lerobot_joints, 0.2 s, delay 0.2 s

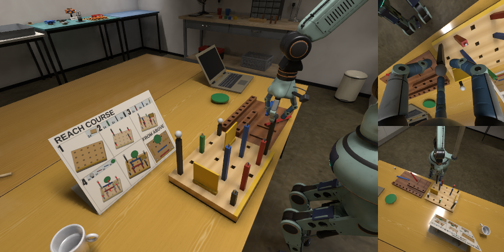R joints -24 1 132 -6 38 0, 288 130 955, 1 0 -100, 88 48 0, 41, tips 0 -29 147, 25 14 147, -25 14 146. Torso joints 248. Base. Camera 182 848 1373, 47 -67 -58, -82 -57 -1
{"j1.pos": -23.8, "j2.pos": 1.2, "j3.pos": 132.0, "j4.pos": -6.5, "j5.pos": 38.4, "j6.pos": 0.1, "grip.pos": 29, "thumb_x.pos": 0.0, "thumb_y.pos": -29.1, "thumb_z.pos": 146.7, "index_x.pos": 24.7, "index_y.pos": 14.3, "index_z.pos": 146.7, "middle_x.pos": -24.8, "middle_y.pos": 14.0, "middle_z.pos": 146.5, "t1.pos": 247.9, "forward.pos": 0.0, "left.pos": 0.0, "turn_left.pos": 0.0}

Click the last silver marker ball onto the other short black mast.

{"j1.pos": -16.8, "j2.pos": -4.9, "j3.pos": 131.9, "j4.pos": -4.2, "j5.pos": 44.1, "j6.pos": -8.8, "grip.pos": 29, "thumb_x.pos": 0.0, "thumb_y.pos": -29.7, "thumb_z.pos": 146.6, "index_x.pos": 25.2, "index_y.pos": 14.7, "index_z.pos": 146.3, "middle_x.pos": -25.2, "middle_y.pos": 13.5, "middle_z.pos": 146.5, "t1.pos": 248.0, "forward.pos": 0.0, "left.pos": 0.1, "turn_left.pos": 0.0}
